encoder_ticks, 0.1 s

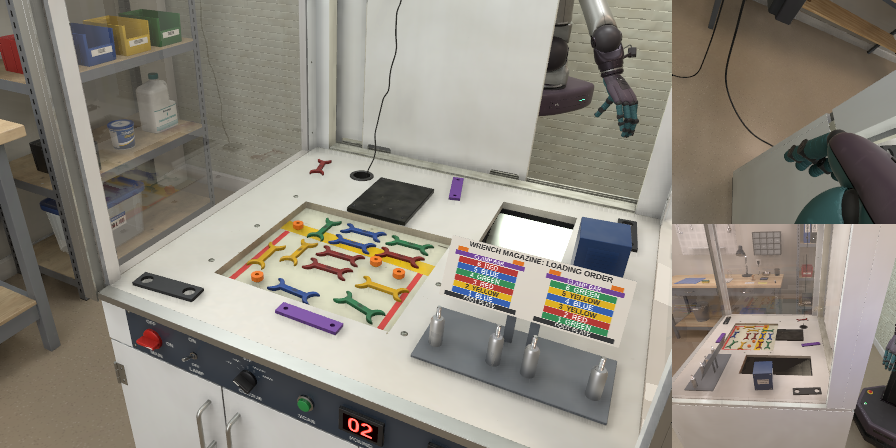R joints 51 8 32 127 14 22 -32, 412 -89 127, -17 0 -98, 98 0 -17, 96, tips 15 -12 123, 21 106 124, 4 106 125, -13 107 122, -28 104 102. Torso joints 680. Base. Camera 1428 -1600 693, -76 43 -49, 49 87 1
2625,2138,2407,3491,2204,2293,1689,96,15,-12,123,21,106,124,4,106,125,-13,107,122,-28,104,102,680,0,0,2048

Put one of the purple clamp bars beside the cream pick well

2624,2139,2407,3491,2202,2293,1690,96,15,-12,123,21,106,124,4,106,125,-13,107,122,-28,104,102,680,32,23,1971
